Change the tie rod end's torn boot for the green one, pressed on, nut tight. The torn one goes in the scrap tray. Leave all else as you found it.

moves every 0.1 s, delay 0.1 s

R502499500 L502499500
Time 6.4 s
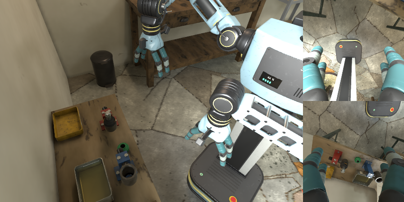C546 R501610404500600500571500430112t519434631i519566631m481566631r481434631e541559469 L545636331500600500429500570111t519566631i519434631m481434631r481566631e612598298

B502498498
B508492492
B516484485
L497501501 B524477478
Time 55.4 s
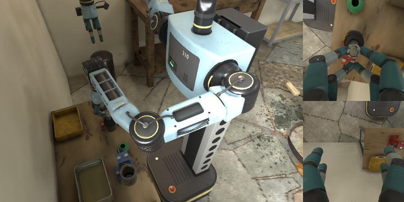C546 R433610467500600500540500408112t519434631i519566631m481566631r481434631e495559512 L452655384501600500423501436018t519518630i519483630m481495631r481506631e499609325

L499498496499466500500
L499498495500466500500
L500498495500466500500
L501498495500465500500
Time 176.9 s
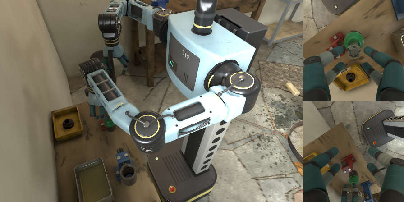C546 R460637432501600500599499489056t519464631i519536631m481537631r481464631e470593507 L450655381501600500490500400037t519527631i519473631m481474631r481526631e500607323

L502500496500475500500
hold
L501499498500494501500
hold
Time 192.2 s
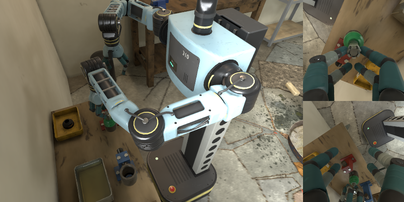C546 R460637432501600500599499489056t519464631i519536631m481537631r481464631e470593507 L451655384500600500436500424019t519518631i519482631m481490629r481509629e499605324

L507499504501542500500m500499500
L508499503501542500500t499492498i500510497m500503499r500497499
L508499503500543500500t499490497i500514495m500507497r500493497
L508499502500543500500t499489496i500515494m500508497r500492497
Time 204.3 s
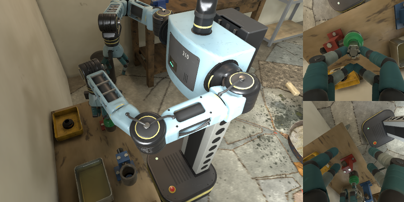C546 R460637432501600500599499489056t519464631i519536631m481537631r481464631e470593507 L450655381501600500496500400017t519517630i519483630m481495626r481506626e500607323

L504499507500542501500
L504499506501543500500
L505499506500543500500
L505499505500543500500
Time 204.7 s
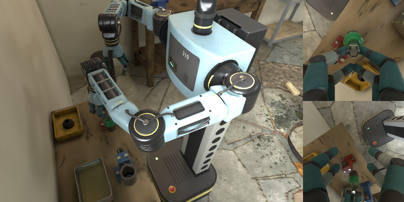C546 R460637432501600500599499489056t519464631i519536631m481537631r481464631e470593507 L451655383500600500451500413017t519517630i519483630m481495626r481506626e499605324

L506499505500543500500
L507500504500543500500
L507500503500543500500
L508499503500543500500
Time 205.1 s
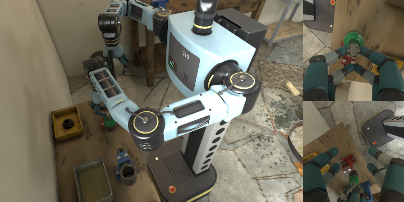C546 R460637432501600500599499489056t519464631i519536631m481537631r481464631e470593507 L453655385500600500413500451017t519517630i519483630m481495626r481506626e499604324

L508499502500543500500
L508500502501543500500
L508500500501543500500
L508500499500543500500
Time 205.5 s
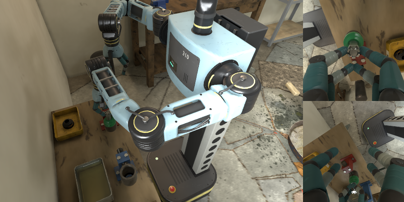C546 R460637432501600500599499489056t519464631i519536631m481537631r481464631e470593507 L455655385500600500400500492017t519517630i519483630m481495626r481506626e499603323

L508500499500543500500
L508500498500543500500
L508500497500543500500
L507500497500543500500
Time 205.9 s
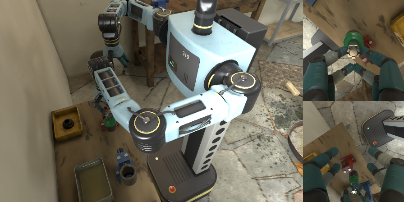C546 R460637432501600500599499489056t519464631i519536631m481537631r481464631e470593507 L457655385500600500408500539017t519517630i519483630m481495626r481506626e499602322

L507500496500543500500
L506500495500543500500
L506499495501543500500
L505499494501543499500
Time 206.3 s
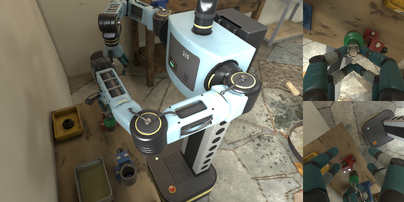C546 R460637432501600500599499489056t519464631i519536631m481537631r481464631e470593507 L458655383500600499437500578017t519517630i519483630m481495626r481506626e500601320

L504499494500543500500
L504499494500543500500
L503499493500543500500
L503500493500543500500
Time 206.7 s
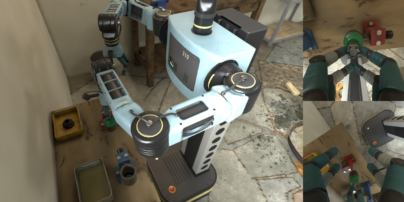C546 R460637432501600500599499489056t519464631i519536631m481537631r481464631e470593507 L459655381500600500486500599017t519517630i519483630m481495626r481506626e501600317

L502500493500543500500t499483493i501529485
L501500493500543500500
L500499494500543500500
L499499494500543500500i501528485
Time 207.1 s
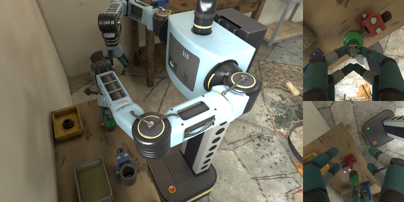C546 R460637432501600500599499489056t519464631i519536631m481537631r481464631e470593507 L459655380500600500528500596017t519517630i519483630m481495626r481506626e502600316

L499499494500543500500
L498500494500543500500
L497500495500544500500
L497499495500544500500
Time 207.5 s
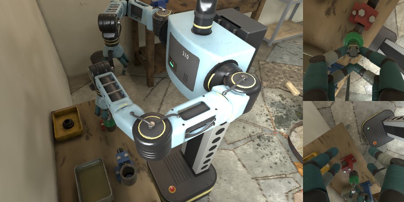C546 R460637432501600500599499489056t519464631i519536631m481537631r481464631e470593507 L458655378500600500574500567017t518517630i519483630m481495626r481506626e502599315

L496499496500543500500
L496499497500543500500
L496499497500543500500
L495500498500543500500
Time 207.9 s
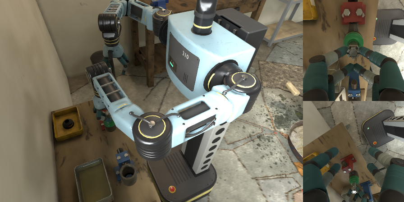C546 R460637432501600500599499489056t519464631i519536631m481537631r481464631e470593507 L456655377500600500595500531017t518517630i519483630m481495626r481506626e502598315

L496500499500539500500
L497500499500534500500
L498500500500526500500
L499500500500520500500
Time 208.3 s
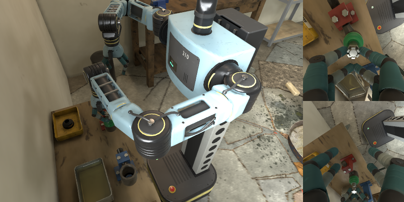C546 R460637432501600500599499489056t519464631i519536631m481537631r481464631e470593507 L454655377500600500599500487017t518517630i519483630m481495626r481506626e502598316

L500499500500512500500
hold
hold
hold
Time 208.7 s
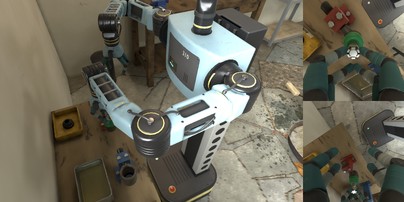C546 R460637432501600500599499489056t519464631i519536631m481537631r481464631e470593507 L454655377500600500595500470017t518517630i519483630m481495626r481506626e501598316

hold
Lt500487495i501523490m500511494r500489494
Lt500496498i500508497m500504498r500496498
Lt500501500i500499500m500499500r500501500
Lt500503500i500497500m500497500r500503500
Lt500505500i500495500m500495500r500505500
L501500499t500509501i500492500m500486503r500513503
Lt500506501i500492500m500485504r500515504
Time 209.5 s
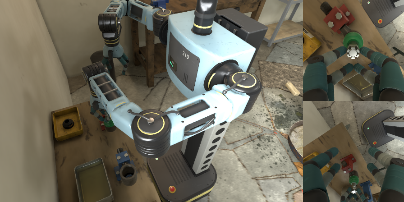C546 R460637432501600500599499489056t519464631i519536631m481537631r481464631e470593507 L454655377500600500595500469024t518520630i519479631m481492627r481509627e501598316

Li500496501m500486504r500513504
Li500499500m500491502r500509502
hold
Lm500497500
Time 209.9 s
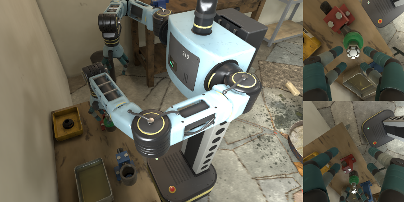C546 R460637432501600500599499489056t519464631i519536631m481537631r481464631e470593507 L453655377500600500595500469037t518526631i519473631m481476631r481524631e501598316

Lt500501500r500502500
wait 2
L502499500500499500500
L503499499500493500500
L504499499500486500500
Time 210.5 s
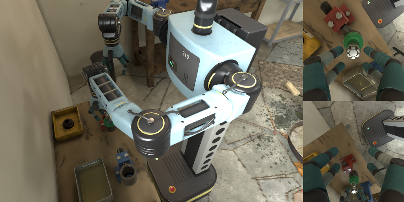C546 R460637432501600500599499489056t519464631i519536631m481537631r481464631e470593507 L454655377500600500595500470037t518527631i519473631m481474631r481526631e501598316

L505500499500475500500
L507500499500464500500
L509499500500452500500
L510499501500443500500
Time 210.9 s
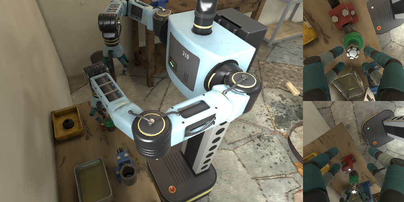C546 R460637432501600500599499489056t519464631i519536631m481537631r481464631e470593507 L455655377500600500600500499037t518527631i519473631m481474631r481526631e502598316

L510499502500438500500
L509500504500435500500
L508499506500434500500
L507499507500433500500e499507503
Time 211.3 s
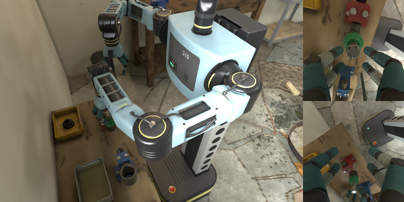C546 R460637432501600500599499489056t519464631i519536631m481537631r481464631e470593507 L458655377500600500578500563037t518527631i519473631m481474631r481526631e502599315

L506499508500433500500
L504500509500433500500
L503500510500434500500
L501500509499434500500
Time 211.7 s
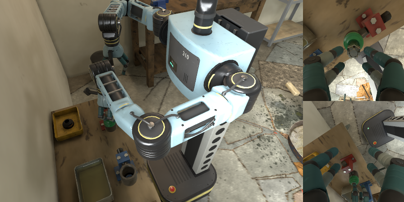C546 R460637432501600500599499489056t519464631i519536631m481537631r481464631e470593507 L459655380501600500504500600037t518527631i519473631m481474631r481526631e501601317

L500499509499434500500
L498499508499433501500
L496499508500433501500
L494499507500433501500
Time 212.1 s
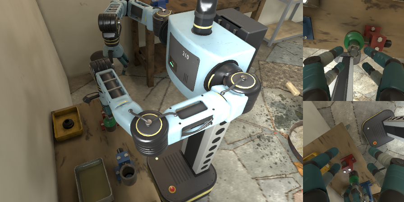C546 R460637432501600500599499489056t519464631i519536631m481537631r481464631e470593507 L458655383501600499443501582037t518527631i519473631m481474631r481526631e500602319

L493499506500433500500
L492500504500434500500
L492500501500434500500
L492500499500434501500
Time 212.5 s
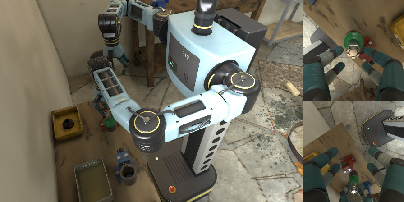C546 R460637432501600500599499489056t519464631i519536631m481537631r481464631e469593507 L455655385501600500401501512037t518527631i519473631m481474631r481526631e499603322

L492499497500433501500
L493499496500433501500
L493499495500433500500
L494500494500434500500e501509502
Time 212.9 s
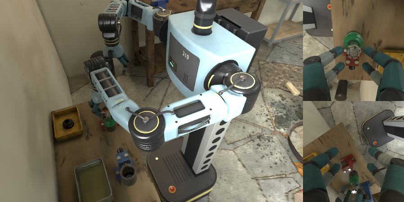C546 R460637432501600500599499489056t519464631i519536631m481537631r481464631e469593507 L453655384500600500419500441037t518527631i519473631m481474631r481526631e499604323

L495500492500434500500e501508501
L496500491500435500500
L499500490500440500500
L500500492500448500500
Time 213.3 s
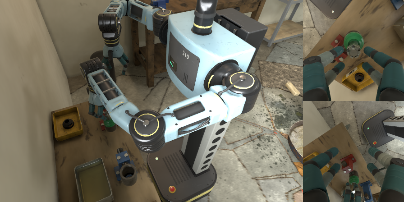C546 R460637432501600500599499489056t519464631i519536631m481537631r481464631e470593507 L451655382500600500471500404037t518527631i519473631m481474631r481526631e499606323

L501499493500459500500
L501499495500470500500
L501499497500481500500
hold
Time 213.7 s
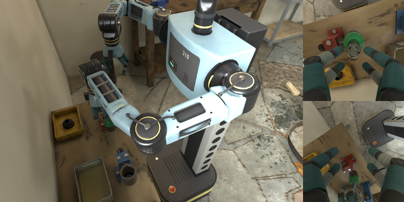C546 R460637432501600500599499489056t519464631i519536631m481537631r481464631e470593507 L450655380500600500516500401037t518527631i519473631m481474631r481526631e500607322

hold
L502500499
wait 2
Lt500489500i500511500m500511500r500489500
Lt500493498i500511497m500511497r500489497
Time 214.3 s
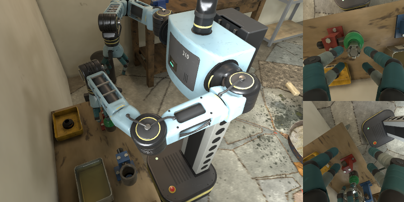C546 R460637432501600500599499489056t519464631i519536631m481537631r481464631e470593507 L451655380500600500521500402037t518527631i519473631m481474631r481526631e500607322

Lt500497500i500503500m500503500r500497500
Lt500496501i500504501m500504501r500497501
Lt500502501i500497501
Lm500503501r500497501
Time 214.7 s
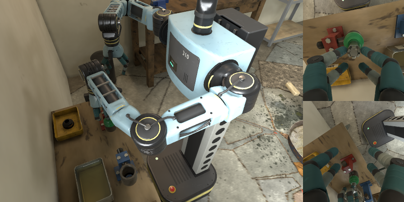C546 R460637432501600500599499489056t519464631i519536631m481537631r481464631e470593507 L451655380500600500521500402022t518519631i519481631m481482631r481519631e500607322

Lt500491497i500513496m500511496r500489496
Lt500478491i500531486m500527486r500473486
Lt500469484i500542473m500538473r500462473
Lt500473485i500539475m500528479r500472480
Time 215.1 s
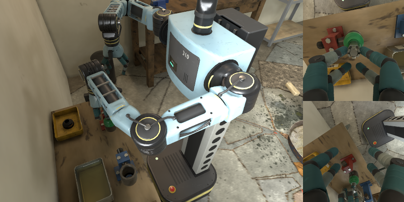C546 R460637432501600500599499489056t519464631i519536631m481537631r481464631e470593507 L451655380500600500521500402018t518518630i519483630m481493628r481508628e500607322

Lt500476488i500535479m500521485r500479486
Lt500478490i500532482m500519488r500481489
Lt500479491i500531483m500517489r500482490
Lt500480491i500530484m500516490r500483490
Lt500481492i500529485m500516491r500484491
Lm500515491r500485491
L501499500500501500500t500482492i500527486m500514492r500486492
L501499500500505500500t500482493i500527487
L501499501500510500500m500513492
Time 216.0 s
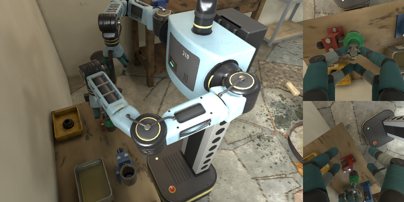C546 R460637432501600500599499489056t519464631i519536631m481537631r481464631e470593507 L451655380500600500520500402017t518517630i519483630m481495626r481506627e500607322

L501499502500517500500
L501499504500524500500t500483493i500526487m500513493r500487493
L501499505500531500500
L502499506500537501500
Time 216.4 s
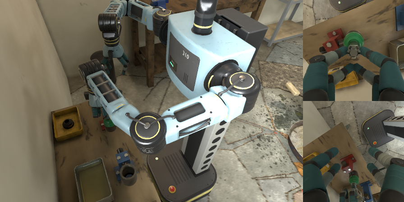C546 R460637432501600500599499489056t519464631i519536631m481537631r481464631e470593507 L450655381501600500496500400017t518517630i519483630m481495627r481506627e500606323

L502499506500541501500i500525488m500512493r500488493
L503500506500544500500
L504500506500544500500
L505500505500544500500
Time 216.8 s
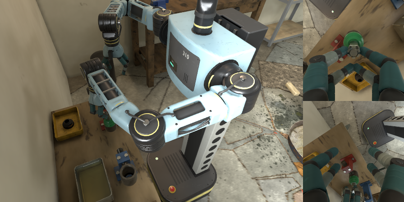C546 R460637432501600500599499489056t519464631i519536631m481537631r481464631e470593507 L451655383500600500451500413017t518517630i519483630m481495627r481506626e499605324

L506500505500544500500
L506500505500544500500
L507500504500544500500
L507500503500544500500
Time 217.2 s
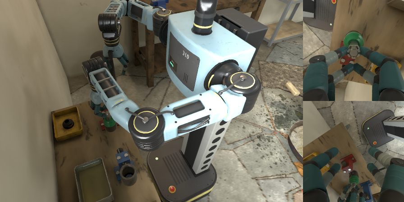C546 R460637432501600500599499489056t519464631i519536631m481537631r481464631e470593507 L452655384500600500419500442017t518517630i519483630m481495627r481506626e499604324

L508500503500544500500
L508500502501545500500
L508500501501545500500
L509500500501544500500
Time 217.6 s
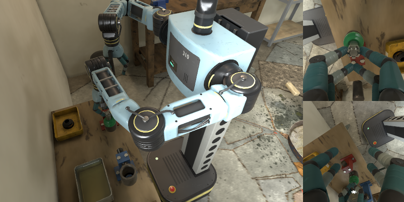C546 R460637432501600500599499489056t519464631i519536631m481537631r481464631e470593507 L454655385500600500401500488017t518517630i519483630m481495627r481506626e499603323

L508500500500544500500
L508499499500544500500
L508500498500544500500
L508500497500544500500
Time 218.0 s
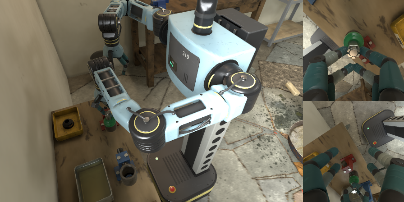C546 R460637432501600500599499489056t519464631i519536631m481537631r481464631e470593507 L457655385500600500407500537017t518517630i519483630m481495627r481506626e499602322

L507500496500545500500
L506500496501545500500
L506500495501544500500
L506500494500544500500t500484494r500488494
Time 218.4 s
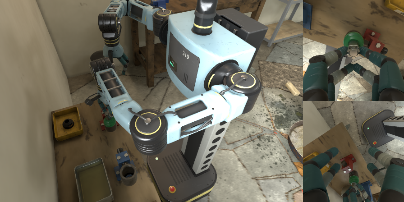C546 R460637432501600500599499489056t519464631i519536631m481537631r481464631e470593507 L458655384500600500436500577017t518517630i519483630m481495627r481506626e500601320

L505500494500544500500
L504499493500545500500
L503499493500544500500m500512494
L503499493500544500500t500485494i500525488m500511494
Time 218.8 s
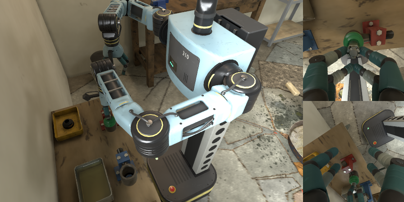C546 R460637432501600500599499489056t519464631i519536631m481537631r481464631e470593507 L459655382500600500481500598018t519517630i519483630m481495627r481506627e501601318

L502499493500544500500r500489494
L501499493500545500500i500524489
L500499493500545500500
L499499493500544500500
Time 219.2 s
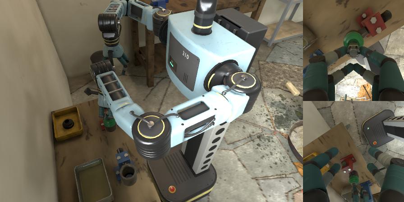C546 R460637432501600500599499489056t519464631i519536631m481537631r481464631e470593507 L459655379500600500536500593018t519517630i519483630m481495627r481506627e502600316

L499499494500544499500
L498499494500544500500
L497499495500545500500
L496499496500545500500
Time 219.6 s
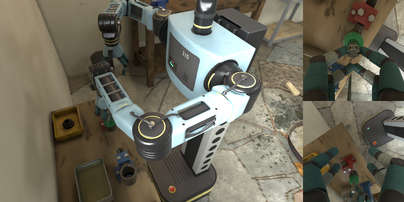C546 R460637432501600500599499489056t519464631i519536631m481537631r481464631e470593507 L458655378500600500572500570018t519517630i519483631m481495627r481506627e502599315

L496499496500545500500
L495499497500544500500
L495499498500544500500
L495500498500544500500
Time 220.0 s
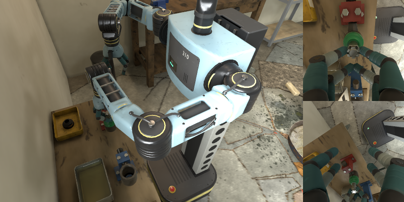C546 R460637432501600500599499489056t519464631i519536631m481537631r481464631e470593507 L456655377500600499596500526018t519517630i519483631m481495627r481506627e502598315

L496500499501540500500
L497500500501535500500
L498500500500527500500t500486495i501524489m500510495r500490495
L499500500500520500500
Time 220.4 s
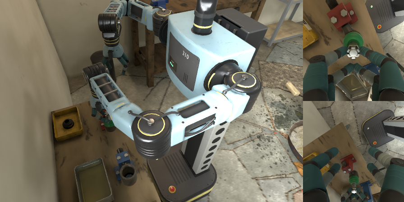C546 R460637432501600500599499489056t519464631i519536631m481537631r481464631e470593507 L454655376500600500599500483018t519517630i519483630m481495627r481506627e502598316

L500500500500512500500
hold
L502500500500503500500
hold
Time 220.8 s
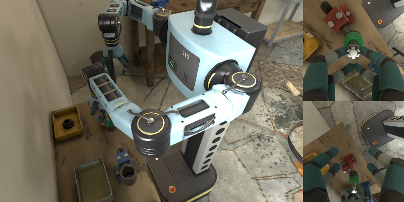C546 R460637432501600500599499489056t519464631i519536631m481537631r481464631e470593507 L453655377500600500595500469018t519517630i519483630m481495627r481506627e501598316

Li501523489
Li501523489r500491495
Lt500493498i501512496m500505498r500495498
Lt500501500i500501500m500499500r500499500
Lt500502500i500498500m500498500r500502500
Lt500504500i500496500m500496500r500504500
Lt500509500i500492500m500487502r500513502
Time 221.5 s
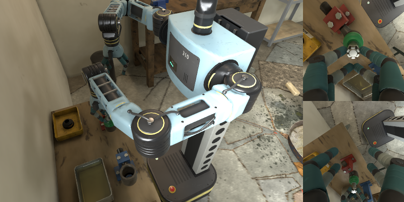C546 R460637432501600500599499489056t519464631i519536631m481537631r481464631e470593507 L454656377500600500595500469022t519519630i519480631m481492627r481507627e501598316

Li500491500m500485503r500515503
L501499499t500505500i500495500m500486503r500514503
Li500499500m500491502r500509502
Lm500494501r500506501
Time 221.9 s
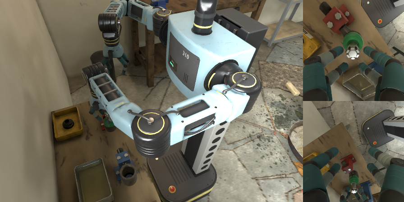C546 R460637432501600500599499489056t519464631i519536631m481537631r481464631e470593507 L454656377500600500595500469037t519527631i519473631m481480630r481520630e501598316

hold
hold
hold
L502500499500496500500
L503499499500489500500
